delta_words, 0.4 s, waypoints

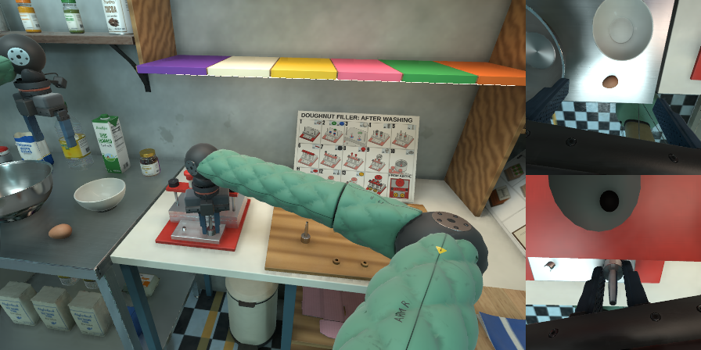R -141 505 597, 0 100 0, 99 0 12, 24. L -555 281 689, 0 100 0, 95 0 -32, 110. Base. Camera 551, 0 49 87, 100 -1 0

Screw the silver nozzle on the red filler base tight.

R right 1 down 1 cw 14 close 12 L right 0 B500500500
